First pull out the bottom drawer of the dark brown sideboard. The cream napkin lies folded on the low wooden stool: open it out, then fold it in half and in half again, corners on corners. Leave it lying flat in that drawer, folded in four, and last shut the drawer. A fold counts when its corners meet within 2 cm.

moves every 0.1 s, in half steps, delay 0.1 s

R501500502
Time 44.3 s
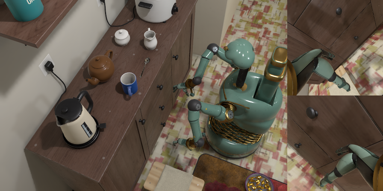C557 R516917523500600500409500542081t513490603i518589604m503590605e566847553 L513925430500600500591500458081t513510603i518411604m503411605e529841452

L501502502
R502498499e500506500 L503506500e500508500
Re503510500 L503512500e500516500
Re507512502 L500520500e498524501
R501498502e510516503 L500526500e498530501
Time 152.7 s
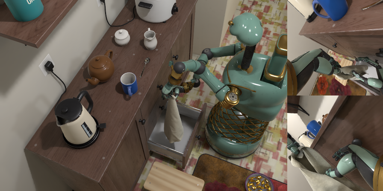C557 R494848470458491410409500542038t513514604i518564606m504565605e558849546 L497824460519597514578476559000t510467605i518462604m504459606e537812493

hold
hold
hold
hold
hold
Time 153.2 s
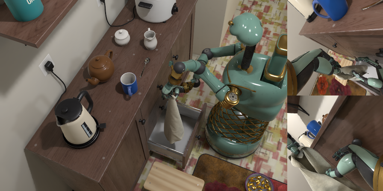C557 R494848470458491410409500542038t513514604i518564606m504565605e558849546 L497824460519597514578476559000t510467605i518462604m504459606e537812493

hold
hold
hold
hold
hold
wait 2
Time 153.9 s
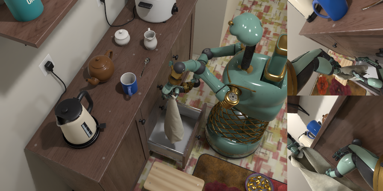C557 R494848470458491410409500542038t513514604i518564606m504565605e558849546 L497824460519597514578476559000t510467605i518462604m504459606e537812493

hold
hold
hold
hold
hold
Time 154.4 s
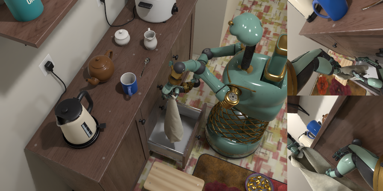C557 R494848470458491410409500542038t513514604i518564606m504565605e558849546 L497824460519597514578476559000t510467605i518462604m504459606e537812493

hold
hold
R503510500
R503520500502500499500
R504532502504498499500
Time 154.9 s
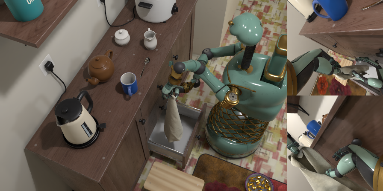C557 R494849470458491410409500542038t513514604i518564606m504565605e558850546 L497824460519597514578476558000t510467605i518462604m504459606e537812493

R504542502506496498500
R504550502506496498500
R504554502508496497500
R505556503508496497500
R505556503506496498500
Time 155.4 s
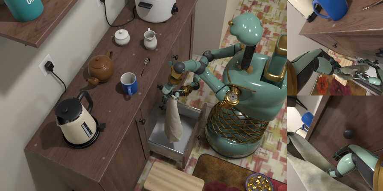C557 R495861470460497408408500540038t513514604i518564606m504565605e560855546 L497824460519597514578476559000t510467605i518462604m504459606e537812493

R505556506506498498500
R505556506508500497500
R505556506508500497500
R503556508506500498500e515530490
R503556508506500498500e517530489
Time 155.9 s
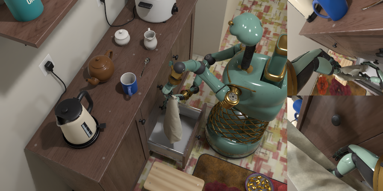C557 R496877471462503408408500538038t513514604i518564606m504565605e563862545 L497824460519597514578476558000t510467605i518462604m504459606e537812493

R505556509508500497500
R505556509508500497500
R503556508508500497500
R503556508508500497500
R503554508509500498500
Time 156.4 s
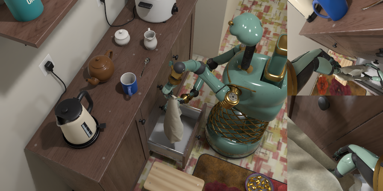C557 R496893473462510408407500538038t513514604i518564606m504565605e566868541 L497824460519597514578476559000t510467605i518462604m504459606e537812493

R503546508509500498500
R502536506508500497500
R501526504
R504516502
R504508502502502499500
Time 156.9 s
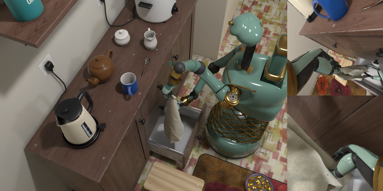C557 R497905474463516409407500537038t513514604i518564606m504565605e568871535 L497824460519597514578476559000t510467605i518462604m504459606e537812493

hold
hold
hold
hold
hold
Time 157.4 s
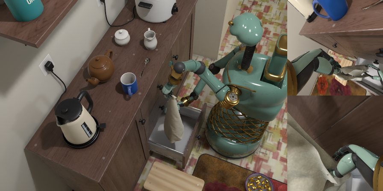C557 R497907475462517409408500538038t513514604i518564606m504565605e569871535 L497824460519597514578476558000t510467605i518462604m504459606e537812493

R503496500
hold
hold
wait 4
Rt500504500i500494500m500495500
hold
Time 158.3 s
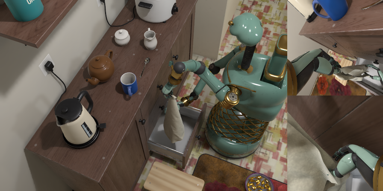C557 R497906475462517409408500538038t513514604i518564606m504564605e569871535 L497824460519597514578476559000t510467605i518462604m504459606e537812493

Rt500504500i500494500m500495500
Rt500504500i500493500m500495500
Rt500504500i500493500m500495500
Rt500504500i500493500m500495500
Rt500504500i500493500m500495500
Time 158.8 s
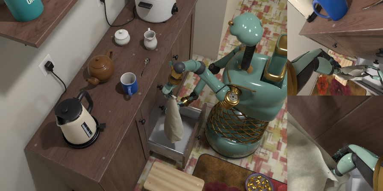C557 R497906474462517409408500538022t513520604i518553606m504556605e569871535 L497824460519597514578476559000t510467605i518462604m504459606e537812493

Rt500504500i500493500m500495500
Rt500504500i500493499m500495500
Rt500505500i500492499m500495500
Rt500505500i500494499m500495500
Rt500505500i500495499m500494500
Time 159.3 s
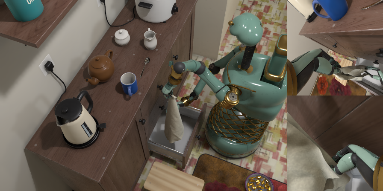C557 R497906474462517409408500538007t513526605i518543606m504548606e569871535 L497824460519597514578476559000t510467605i518462604m504459606e537812493

Rt500505500i500496499m500494500
Rt500505500m500494500
Rt500506499m500494499
Rt500507499
Rt500507500
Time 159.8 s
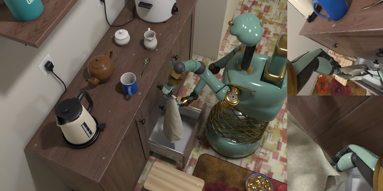C557 R497906474462517409408500538000t513531605i518541605m504540605e569871535 L497824460519597514578476559000t510467605i518462604m504459606e537812493

Rt500504499i499498499
Rt500508497i499494498m500497499
Rt501512495i499491496m500495498
Rt501513495i499491496
Rt501513496
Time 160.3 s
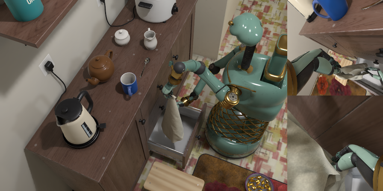C557 R497906474462517409408500538000t513532605i519541605m503538605e569871535 L497824460519597514578476559000t510467605i518462604m504459606e537812493

hold
hold
hold
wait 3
Rt501510497i498492497m501498499 L502498503
Rt501503498i499499499m500505500 L503498508
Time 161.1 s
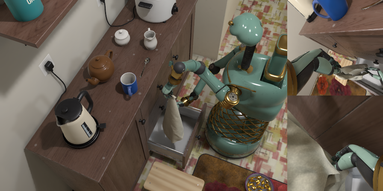C557 R497906474462517409408500538000t513533605i518542605m503538605e569871535 L497824460519597514578476559000t510467605i518462604m504459606e537812493

Rt500493499i500510500m500513500 L503496513e496510501
Rt500489500i500515501m500515501 L502496516e492514499
Rt501489500i500516500m501512500 L502498516e492512499
Rt500493500i500509500m501508500 L504498515e496508501
L504496512e497506500
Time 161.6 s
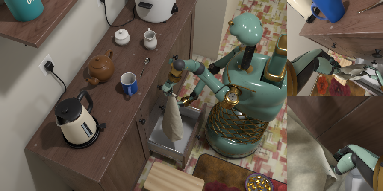C557 R497906475462517409408500538019t513523605i518556606m503553606e569871535 L497823464519597514578477559000t510467605i518462604m504459606e537814493

L503496510
hold
hold
hold
hold
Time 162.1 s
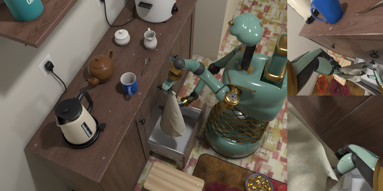C557 R497906475462517409408500538023t512522604i518557606m504556605e569871535 L497823466519597514578476558000t510467605i518462604m504459606e537815493

hold
hold
hold
hold
hold
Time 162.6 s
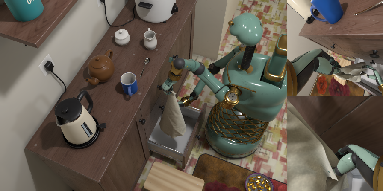C557 R497906474462517409408500538023t512522604i518557606m504556605e569871535 L497823466519597514578476558000t510467605i518462604m504459606e537814493

Rt500501500i500498500m500499500
Rt500505500i500493500m500495500
hold
Rt500505500i500493499m500494499
Rt500504500i500493499m500494499
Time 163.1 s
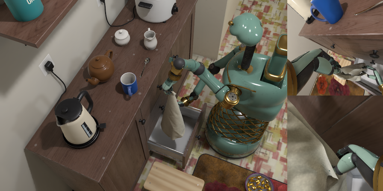C557 R497906474462517409408500538013t513526604i518551606m504552605e569871535 L497823466519597514578476558000t510467605i518462604m504459606e537814493

Rt500504500i500494500m500495500
Rt500504500i500495500m500496500
Rt500504500i500495500m500496500
Rt500504500i500494499m500495500
Rt500505500
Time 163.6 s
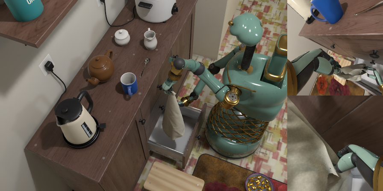C557 R497906474462517409408500538000t513531604i518543606m504545605e569871535 L497823466519597514578476558000t510467605i518462604m504459606e537814493

Rt500505500i500496499m500495500
Rt500506500m500495500
Rt500507500
Rm500499499
Rt501510497i499494498m500497498
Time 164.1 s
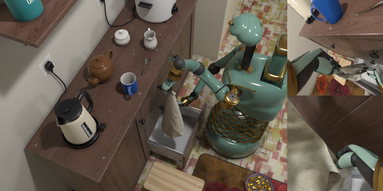C557 R497906474462517409408500538000t512533606i518541605m504541607e569871535 L497823466519597514578476558000t510467605i518462604m504459606e537814493

Rt502516495i498490496m500493497
hold
hold
hold
hold
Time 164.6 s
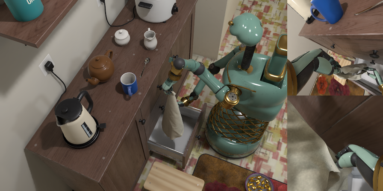C557 R497906474462517409408500538000t511534606i517541605m502540606e569871535 L497823466519597514578476558000t510467605i518462604m504459606e537814493

hold
hold
hold
hold
hold
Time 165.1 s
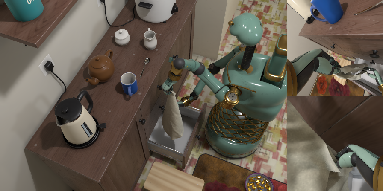C557 R497906474462517409408500538000t511534606i517541605m502540606e569871535 L497823466519597514578476558000t510467605i518462604m504459606e537815493

hold
hold
hold
hold
hold
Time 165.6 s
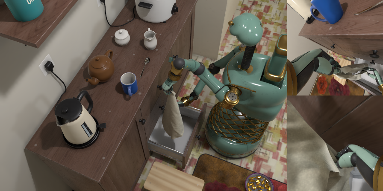C557 R497906474462517409408500538000t511534606i517541605m502540606e569871535 L497823466519597514578476558000t510467605i518462604m504459606e537814493

hold
hold
hold
hold
hold
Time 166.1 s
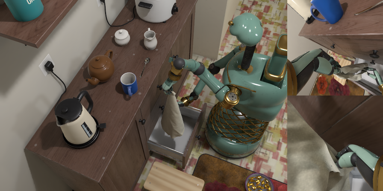C557 R497906474462517409408500538000t511534606i517541605m502540606e569871535 L497823466519597514578476558000t510467605i518462604m504459606e537814493

hold
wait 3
R511496517506500498500 L502502496501506502500
R519492531513500497500 L501506492502512503500
R522486541515502496500 L499508488504514505500
R523482543516502495500e502486570 L497508487504516505500
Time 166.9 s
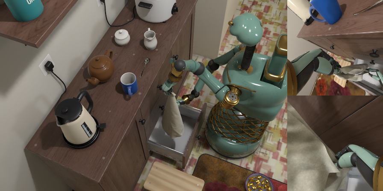C557 R499906479462523410408499539000t511534606i517541605m502540606e568871542 L497824464518597514581477554000t510467605i518462604m504459606e537814493

R527478545519500495500 L498508484505518506500e499492496
R527474547522500495500 L496510482507520505500e501490494
R528470549523502494500 L496510482507522505500e499488493
R528464549523502494500 L495512481505522506500e501486492
R528458549525502493500 L497512480506522508500
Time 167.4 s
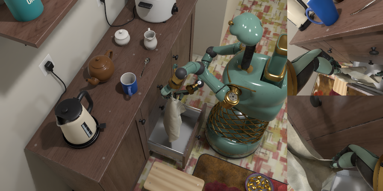C557 R506900492462542418409497540000t511534606i517541605m502540606e567862560 L495826460517597517591478536000t509467605i518462604m504459606e536812492

R530454548527502492500 L495512478506524508500
R529450546527502492500 L494512477506526508500
R526446543527502492500 L495512478506526508500
R524440540528502491500 L494512479506524508500
R524436537529504492500 L493514478508524507500e492480473
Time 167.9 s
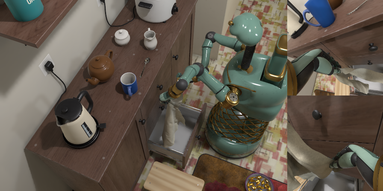C557 R514887505465564432409495541000t511534606i517541605m502540606e566839571 L493830454514597519598483513000t509467605i518462604m504459606e535809487

R522432531529504492500 L494514477508526507500e496472470
R519430528527502492500 L495512478506526508500e497474467
R516428523527502492500 L495512478506524508500e497476464
R515426519528504493500 L494512479506524508500e497478461
R513424513527504492500 L494510479506524508500e496480460
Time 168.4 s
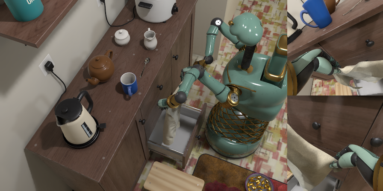C557 R519869514470582452410491542000t511534606i517540605m502540606e571812570 L490834448513596523599489489000t509467605i518462604m504459606e533802478

R511424507525502493500 L495510481506524508500e496482460
R508426504523502494500 L496510482505522506500e495488461
R507432502521504494500e535456470 L496510482505520506500e495492461
R505436496519502492500e525468473 L498510484505518506500e495494461
R505440493518502494500e517476474 L497508487505516506500e494496464
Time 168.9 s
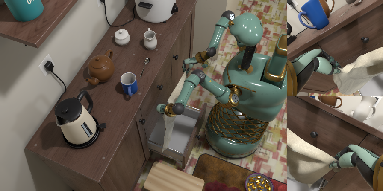C557 R522850516474593472410488542000t511534606i517540605m502539606e583792561 L488837442512596526595497468000t509467605i518462604m504458606e533797467

R504448492516502495500 L496506488504514505500e494500469
R502456493513502497500 L499506488502512503500
R502474496509500498500 L501504494
L503500500501502502500
hold
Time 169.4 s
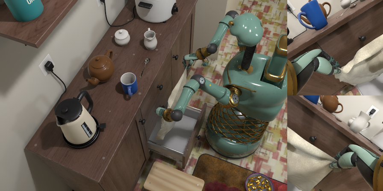C557 R522839514478596484410486541000t511534606i517541605m502539606e586787556 L487839440512595528591500458000t509467605i518462604m504458606e531797460

hold
R503500500
hold
hold
R503502500
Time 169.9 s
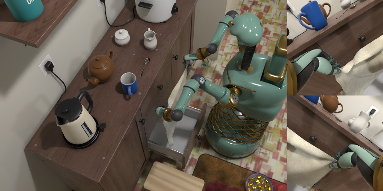C557 R522839514478596484410486541000t511534606i517541605m502539606e586787556 L487839440512595528591501458000t509467605i518462604m504458606e532796460

hold
hold
hold
hold
hold
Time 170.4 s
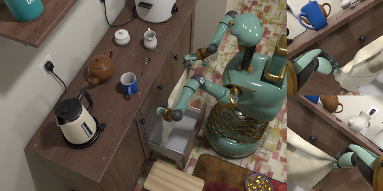C557 R522839514478596484410486541000t511534606i517541605m502539606e586787556 L487839440512595528591501458000t509467605i518462604m504458606e532796460

hold
hold
hold
hold
hold
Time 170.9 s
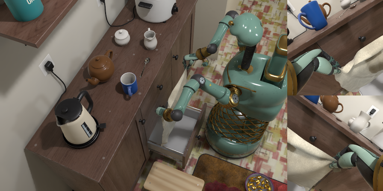C557 R522839514478596484410486541000t511534606i517541605m502539606e586787556 L487839440512595528591501458000t509467605i518462604m504458606e532796460

hold
hold
hold
hold
hold
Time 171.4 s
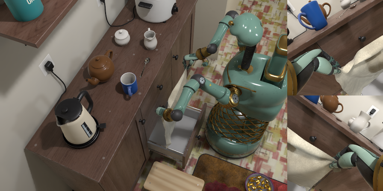C557 R522839514478596484410486541000t511534606i517541605m502539606e586787556 L487839440512595528591501458000t509467605i518462604m504458606e532796460

hold
hold
hold
hold
hold
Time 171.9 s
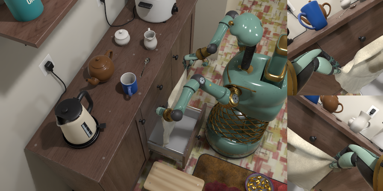C557 R522839514478596484410486541000t511534606i517541605m502539606e586787556 L487839440512595528591501458000t509467605i518462604m504458606e532796460

hold
hold
hold
hold
hold
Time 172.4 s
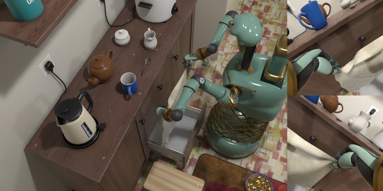C557 R522839514478596484410486541000t511534606i517541605m502539606e586787556 L487839440512595528591501458000t509467605i518462604m504458606e532796460

hold
hold
hold
hold
hold
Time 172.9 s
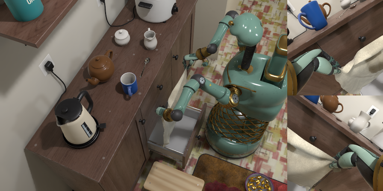C557 R522839514478596484410486541000t511534606i517541605m502539606e586787556 L487839440512595528591501458000t509467605i518462604m504458606e532796460

hold
hold
hold
hold
hold
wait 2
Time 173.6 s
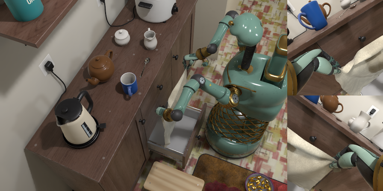C557 R522839514478596484410486541000t511534606i517541605m502539606e586787556 L487839440512595528591501458000t509467605i518462604m504458606e532796460

Le512486486
Le526472475
L503498500e528472471
Le526476469
R502506496499500498500 L497506500498498501500e517486476
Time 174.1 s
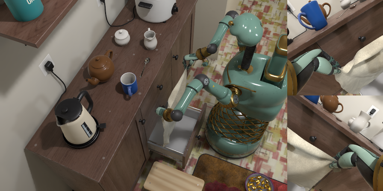C557 R522839514478596484410486541000t511534606i517541605m502539606e586787556 L488839440512595528591501458000t509467605i518462604m504458606e536792456

R503516490499500496500 L489520499498494504500e500500490
R503530485499498493500 L479534499499488506500
R504540479498496491500 L470546498498484507500
R504544476498496491500 L468552498496484508500
R503544475499498488500 L468554498497482510500
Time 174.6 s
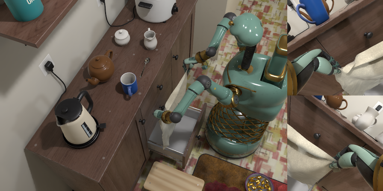C557 R522845511483597483409491540000t511534606i517541605m502539606e583788553 L483846439507596528594503465000t509467605i518462604m504458606e537791454

R508544481499496488500 L479550509498484507500
R514544489497496490500 L497542525498490504500
R517544492498496491500 L517530540e500500533
R513544487500496490500 L533518548498502501500
R509544483499498488500 L541512552499504498500
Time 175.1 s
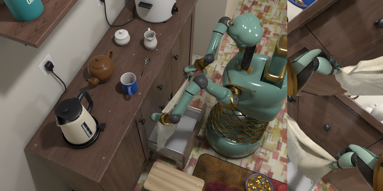C557 R525857506493598481407501537000t511534606i517541605m502539606e577792550 L479859444499596527597507476000t509467605i518462604m504458606e534793458

R508544481497498490500 L542508551499506496500
R506542485498498491500 L542508551499506496500
R502538493499502493500 L542510553499506496500e521494539
R499528506502510499500 L542510553499506496500e519498541
R495514517505518506500 L541508552500506497500e523498538
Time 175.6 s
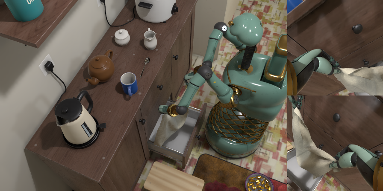C557 R526869502503598480407510536000t511534606i517541605m502539606e570797546 L490862458503597525596505472000t509467605i518462604m504458606e541790468

R493504523507522512500 L541508552500506497500
R493500526506522513500 L542510553499506496500
R493500526507520512500 L539510546e525492516
R493500523506518511500 L531508536500504497500e523486497
R495498517503514508500 L522504528502504496500e517488492
